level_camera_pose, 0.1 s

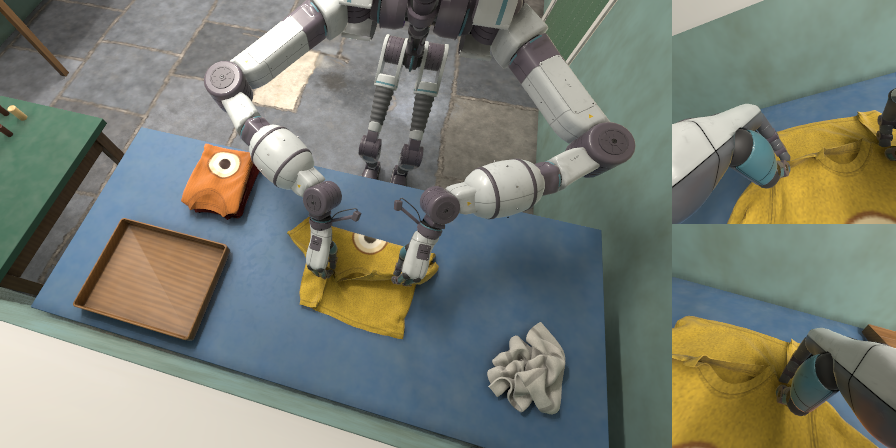R -37 1030 294, 23 96 -12, -47 0 -88, 0, tips 23 49 150, 25 68 151, 9 54 87. L 160 980 256, -29 95 -11, 7 14 99, 0, tips 19 -50 151, 25 -67 154, 9 -56 78. Base. Camera 1053, -2 92 40, 100 2 0
R491757323523596488453500412000t500500500i500500500m500500500 L540745314471595489507514599000t500500500i500500500m500500500 B500500500

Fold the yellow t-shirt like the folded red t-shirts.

R491757324t501512496i502489496m500500496 Lt505482493i503520491m500500501
